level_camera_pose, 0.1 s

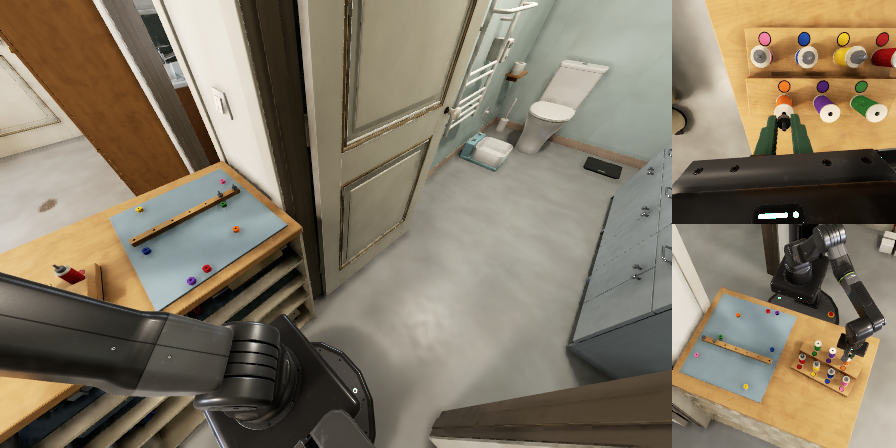R -769 431 126, 0 100 0, 74 0 67, 17. Base. Head -45 48. Camera 576, 0 74 67, 100 0 0
R308608282500600500574500567017 B500500500 E500500

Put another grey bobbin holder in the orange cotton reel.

R308609281500600500574500567000
